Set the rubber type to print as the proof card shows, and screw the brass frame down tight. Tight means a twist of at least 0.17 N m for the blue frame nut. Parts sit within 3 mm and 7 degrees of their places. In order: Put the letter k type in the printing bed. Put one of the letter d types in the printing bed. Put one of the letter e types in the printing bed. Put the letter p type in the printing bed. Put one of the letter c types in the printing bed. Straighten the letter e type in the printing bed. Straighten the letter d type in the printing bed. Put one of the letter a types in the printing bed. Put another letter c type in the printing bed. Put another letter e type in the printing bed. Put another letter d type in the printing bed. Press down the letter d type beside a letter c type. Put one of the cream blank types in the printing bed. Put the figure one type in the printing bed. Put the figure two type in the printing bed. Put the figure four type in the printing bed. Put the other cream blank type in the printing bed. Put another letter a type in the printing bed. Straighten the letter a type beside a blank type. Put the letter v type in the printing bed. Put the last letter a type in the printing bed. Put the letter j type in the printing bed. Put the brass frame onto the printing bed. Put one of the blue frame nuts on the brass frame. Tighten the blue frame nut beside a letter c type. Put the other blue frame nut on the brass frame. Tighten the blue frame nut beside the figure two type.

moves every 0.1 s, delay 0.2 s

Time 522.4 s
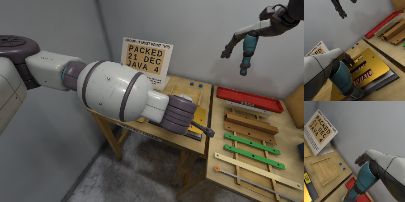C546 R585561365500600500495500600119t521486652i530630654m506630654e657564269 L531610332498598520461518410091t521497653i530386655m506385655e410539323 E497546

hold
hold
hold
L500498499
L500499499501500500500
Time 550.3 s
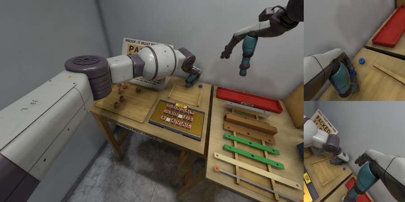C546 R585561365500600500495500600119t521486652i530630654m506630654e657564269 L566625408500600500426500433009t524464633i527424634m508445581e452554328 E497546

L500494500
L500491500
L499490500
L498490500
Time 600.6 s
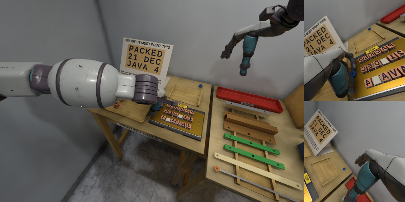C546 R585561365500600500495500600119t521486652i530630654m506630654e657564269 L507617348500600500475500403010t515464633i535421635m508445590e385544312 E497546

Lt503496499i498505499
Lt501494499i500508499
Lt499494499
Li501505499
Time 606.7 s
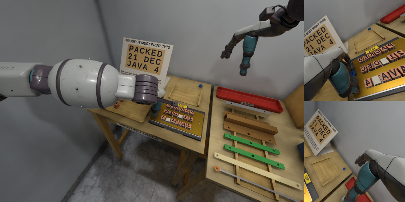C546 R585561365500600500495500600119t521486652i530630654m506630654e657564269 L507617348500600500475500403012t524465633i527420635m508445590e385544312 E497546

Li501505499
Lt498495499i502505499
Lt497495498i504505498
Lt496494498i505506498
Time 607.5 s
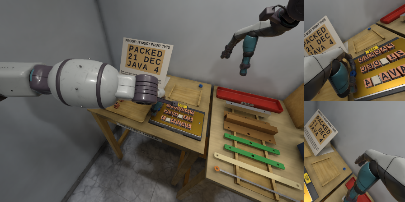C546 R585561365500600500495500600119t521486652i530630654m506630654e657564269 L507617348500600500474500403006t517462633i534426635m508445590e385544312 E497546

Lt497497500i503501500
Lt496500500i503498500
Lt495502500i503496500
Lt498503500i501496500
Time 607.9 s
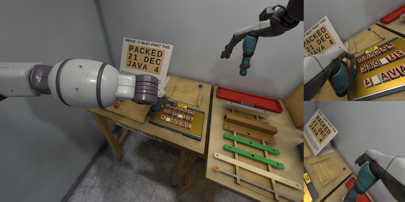C546 R585561365500600500495500600119t521486652i530630654m506630654e657564269 L507617348500600500474500403002t512459633i539429636m508445590e385544312 E497546

Lt505504500i496495500
Lt511505500i490494500
Lt514504500i488495500
Lt510502499i491498499
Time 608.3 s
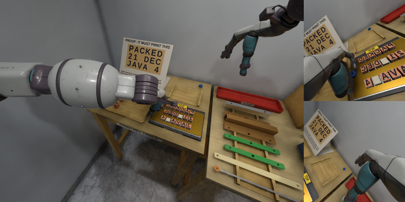C546 R585561365500600500495500600119t521486652i530630654m506630654e657564269 L507617348500600500475500403009t512463633i538423636m508445590e385544312 E497546

Lt505498499i496503499
Lt502495499i499507499
Lt501494499i500508499
Lt499495499i501506499
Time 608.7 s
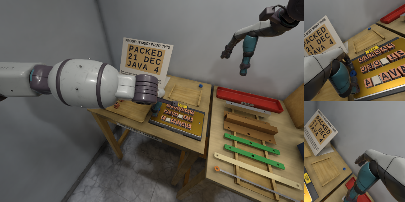C546 R585561365500600500495500600119t521486652i530630654m506630654e657564269 L507617348500600500475500403011t524465633i527421635m508445590e385544312 E497546

Lt498495499i502505498
Lt497495499i503505498
Lt496494498i504506498
Lt495493498i504507498
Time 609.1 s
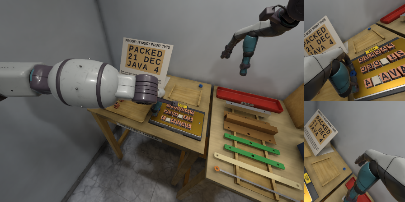C546 R585561365500600500495500600119t521486652i530630654m506630654e657564269 L507617348500600500475500403009t523463633i528423636m508445590e385544312 E497546

Lt495493498i505507498
Lt496492499i504507498
Lt497492499i503507498
Lt499492499
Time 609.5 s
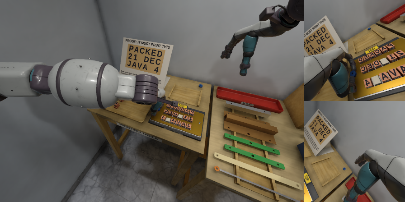C546 R585561365500600500495500600119t521486652i530630654m506630654e657564269 L507617348500600500475500403005t515461633i535426635m508445590e385544312 E497546

Lt497499500i503500500
Lt496502500i503497500
Lt497503500i503496500
Lt502504500i498495500
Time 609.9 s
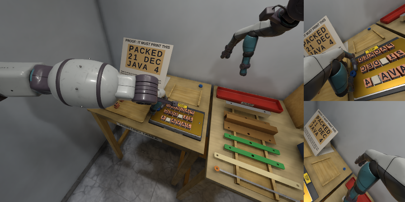C546 R585561365500600500495500600119t521486652i530630654m506630654e657564269 L507617348500600500475500403002t511459633i539428635m508445590e385544312 E497546

Lt509505499i492494500
Lt513505500i488494500
Lt512503500i490497500
Lt507500500i494501500
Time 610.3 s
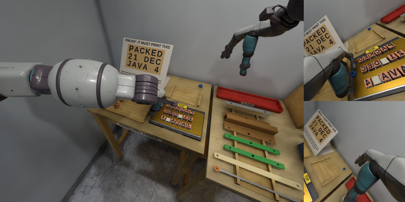C546 R585561365500600500495500600119t521486652i530630654m506630654e657564269 L507617348500600500475500403010t515464633i535421635m508445590e385544312 E497546

Lt503496499i498505499
Lt501494499i500508499
Lt499494499i500507499
Li501505499
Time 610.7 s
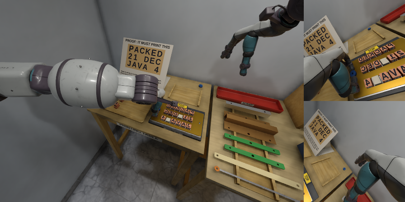C546 R585561365500600500495500600119t521486652i530630654m506630654e657564269 L507617348500600500475500403010t524464633i527423635m508445590e385544312 E497546

Lt497495499i502505498
Lt497495498i504505498
Lt495494498i504506498
Lt495493498i505507498
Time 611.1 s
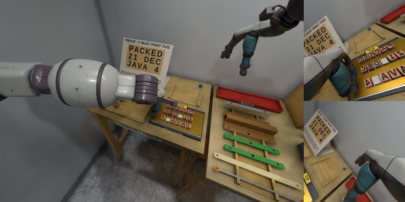C546 R585561365500600500495500600119t521486652i530630654m506630654e657564269 L507617348500600500475500403008t522463633i528424636m508445590e385544312 E497546

Lt495492499i504507498
Lt496492499i503507498
Lt498492498i502506498
Lt497498500i503501500
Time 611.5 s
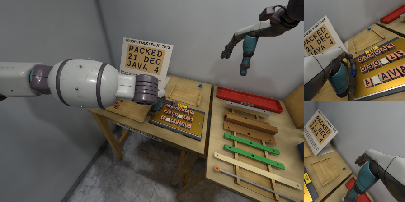C546 R585561365500600500495500600119t521486652i530630654m506630654e657564269 L507617348500600500474500403004t514461633i536427636m508445590e385544312 E497546

Lt496501500i503498500
Lt496502500i503496500
Lt500503500i501495500
Lt507504500i495494500
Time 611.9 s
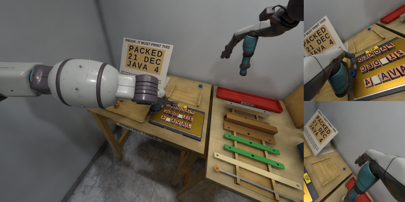C546 R585561365500600500495500600119t521486652i530630654m506630654e657564269 L507617348500600500475500403003t509460633i540428635m508445590e385544312 E497546

Lt512505500i489494500
Lt513504500i488496500
Lt509501500i492499500
Lt504498499i496504499
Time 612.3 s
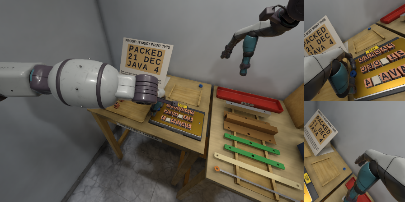C546 R585561365500600500495500600119t521486652i530630654m506630654e657564269 L507617348500600500475500403012t518465633i532420636m508445590e385544312 E497546

Lt501495499i499507499
Lt501494499i500507499
Lt499495499i501506499
Lt498495498i502505498
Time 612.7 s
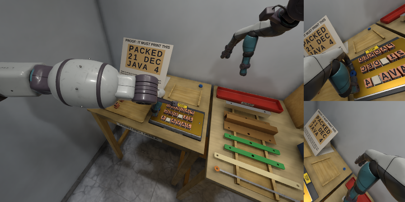C546 R585561365500600500495500600119t521486652i530630654m506630654e657564269 L507617348500600500474500403009t524464633i526423635m508445590e385544312 E497546

Lt497494498i504505498
Lt496494498i505506498
Lt495493498i505507498
Lt495492498i504507498
Lt496492498i503507498
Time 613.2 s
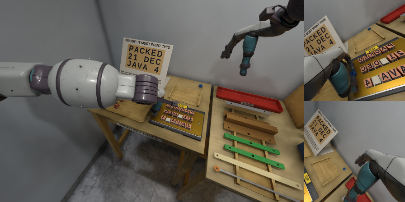C546 R585561365500600500495500600119t521486652i530630654m506630654e657564269 L507617348500600500475500403008t520463633i531424636m508445590e385544312 E497546

Lt497492499
Li501506499
Lt496500500i503499500
Lt496502500i504497500
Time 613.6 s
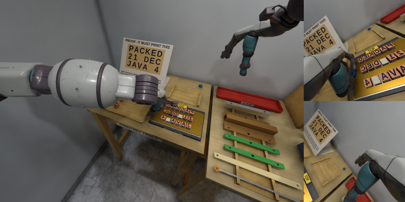C546 R585561365500600500495500600119t521486652i530630654m506630654e657564269 L507617348500600500474500403003t513460633i537428635m508445590e385544312 E497546

Lt497503500i502496500
Lt503504500i497494500
Lt510505500i491494500
Lt514504500i488494500
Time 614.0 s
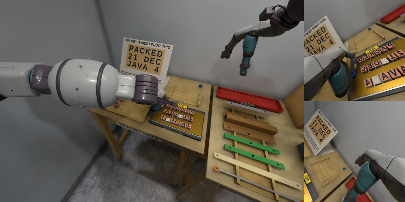C546 R585561365500600500495500600119t521486652i530630654m506630654e657564269 L507617348500600500475500403005t509461633i541426635m508445590e385544312 E497546

Lt511502500i490498500
Lt506499499i495502499
Lt502496499i498506499
Lt501494499i500508499
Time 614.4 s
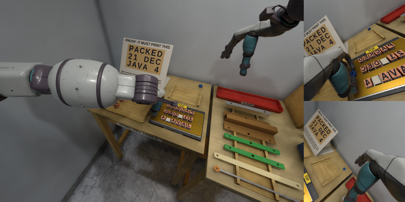C546 R585561365500600500495500600119t521486652i530630654m506630654e657564269 L507617348500600500475500403013t522466633i529419635m508445590e385544312 E497546

Lt499495499
Li502505499
Lt497495498i503505498
Lt496494499i504506498
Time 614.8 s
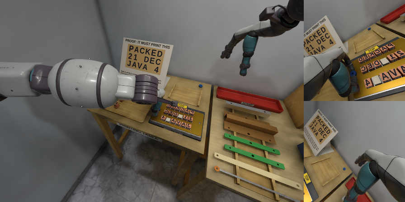C546 R585561365500600500495500600119t521486652i530630654m506630654e657564269 L507617348500600500475500403009t524463633i527424636m508445590e385544312 E497546

Lt495494499i504506498
Lt495493499i504507498
Lt496492498i504507498
Lt497492498i503507498
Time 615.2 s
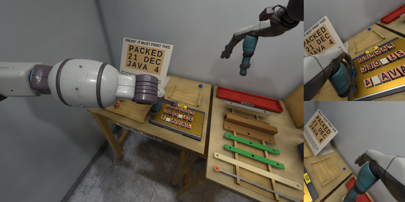C546 R585561365500600500495500600119t521486652i530630654m506630654e657564269 L507617348500600500475500403007t519462633i531425636m508445590e385544312 E497546

hold
Lt497498500i503501500
Lt496501500i504497500
Lt496502500
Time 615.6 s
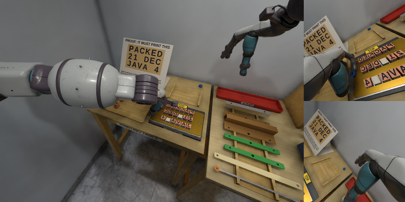C546 R585561365500600500495500600119t521486652i530630654m506630654e657564269 L507617348500600500474500403002t512459633i538429635m508445590e385544312 E497546

Lt501504500i499495500
Lt507505500i493494500
Lt513505500i489494500
Lt513503500i489496500
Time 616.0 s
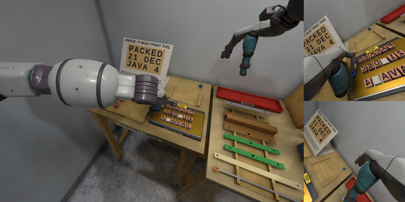C546 R585561365500600500495500600119t521486652i530630654m506630654e657564268 L507617348500600500475500403005t509461633i541425635m508445590e385544312 E497546

Lt508500500i493500500
Lt504497499i497505499
Lt501495499i499508499
Lt499494499i500507499
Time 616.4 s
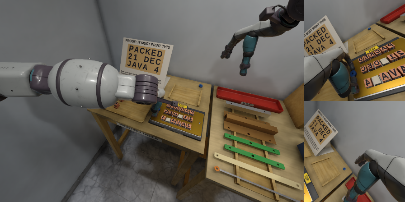C546 R585561365500600500495500600119t521486652i530630654m506630654e657564269 L507617348500600500475500403013t524465633i528420635m508445590e385544312 E497546

Li501505499
Lt498495499i502505498
Lt497495498i504505498
L500501500t496494498i505506498
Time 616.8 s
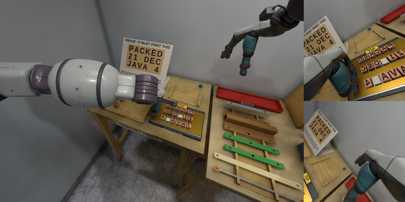C546 R585561365500600500495500600119t521486652i530630654m506630654e657564269 L507617348500600500474500403008t523463633i527424636m508445590e385544312 E497546

Lt495493498i505507498
Lt495492499i504507498
Lt496492499i503507498
Lt498492499i502507498
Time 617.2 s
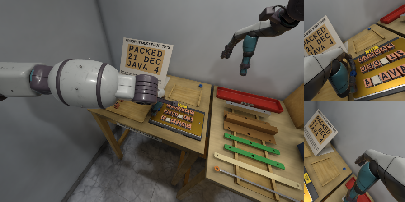C546 R585561365500600500495500600119t521486652i530630654m506630654e657564269 L507617348500600500475500403006t517462633i534426636m508445590e385544312 E497546

Lt497498500i503502500
Lt496500500i503498500
Lt496502500i503496500
Lt499503500i501495500
